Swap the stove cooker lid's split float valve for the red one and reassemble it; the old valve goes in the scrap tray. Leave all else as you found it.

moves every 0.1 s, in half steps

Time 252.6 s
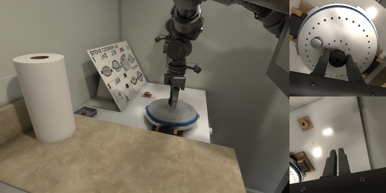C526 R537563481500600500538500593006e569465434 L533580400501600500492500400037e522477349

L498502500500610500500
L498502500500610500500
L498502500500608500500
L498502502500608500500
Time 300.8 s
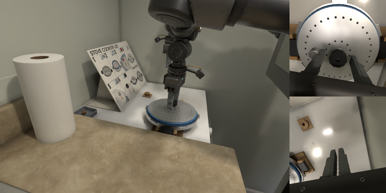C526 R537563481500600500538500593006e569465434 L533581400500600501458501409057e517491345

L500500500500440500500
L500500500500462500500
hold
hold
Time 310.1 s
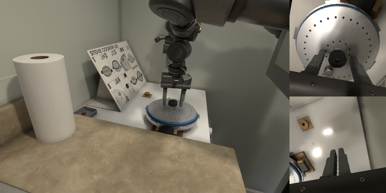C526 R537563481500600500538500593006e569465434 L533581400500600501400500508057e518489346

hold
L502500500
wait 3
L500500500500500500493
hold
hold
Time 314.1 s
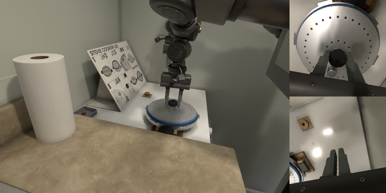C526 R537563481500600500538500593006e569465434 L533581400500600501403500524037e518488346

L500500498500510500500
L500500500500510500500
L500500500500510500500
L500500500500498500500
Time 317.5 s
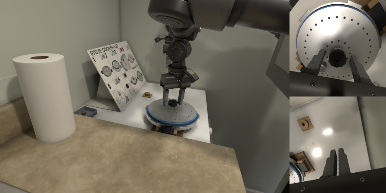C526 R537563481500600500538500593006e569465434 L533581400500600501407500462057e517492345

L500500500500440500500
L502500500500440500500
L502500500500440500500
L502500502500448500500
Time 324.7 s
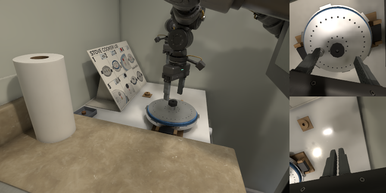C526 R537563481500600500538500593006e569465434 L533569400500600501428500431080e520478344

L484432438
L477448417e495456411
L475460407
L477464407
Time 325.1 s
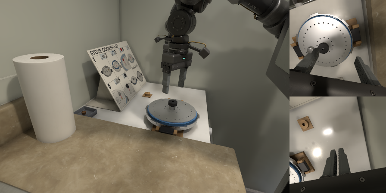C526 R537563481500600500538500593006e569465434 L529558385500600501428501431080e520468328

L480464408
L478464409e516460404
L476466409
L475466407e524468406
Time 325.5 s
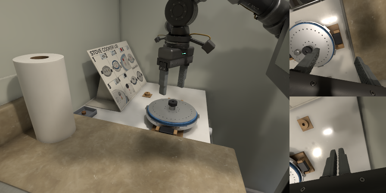C526 R537563481500600500538500593006e569465435 L524551368500600501428501431080e521462308

L478468409
L477468415
L481472424
L485478442e525482447
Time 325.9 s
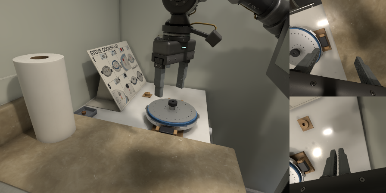C526 R537563481500600500538500593006e569465435 L520545351500600501428501431080e526459291

L489484461e526474468
L494490481
hold
hold
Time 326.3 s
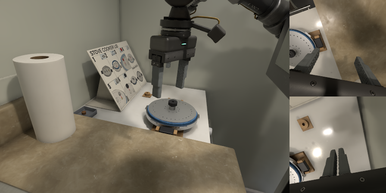C526 R537563481500600500538500593006e569465435 L518543345500600501428501431080e529456286

hold
hold
R500500500500500500540
R500500500500500500540
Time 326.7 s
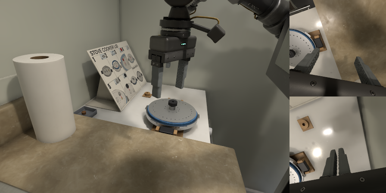C526 R537563481500600500538500593013e569465434 L518543345500600501428500431080e529456286

R500500500500500500540
R500500500500500500540
R500500500500500500540
R502500500500500500528
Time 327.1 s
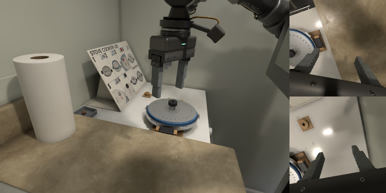C526 R537563481500600500538500593070e569465434 L518543345500600501428500431080e529456286

hold
hold
hold
hold
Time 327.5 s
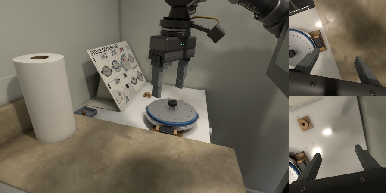C526 R537563481500600500538500593077e569465434 L518543345500600501428500431080e529456286

hold
hold
hold
hold
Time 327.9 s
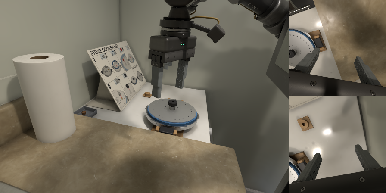C526 R537563481500600500538500593077e569465434 L518543345500600501428500431080e529456286

done
